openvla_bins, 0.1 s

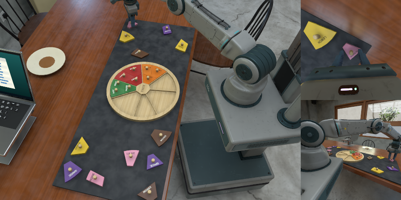R -105 -437 1390, 0 57 82, -32 -78 54, 46. Base. Camera 1661, -1 -57 -82

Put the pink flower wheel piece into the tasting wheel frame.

128 128 128 128 128 128 14 128 128 128
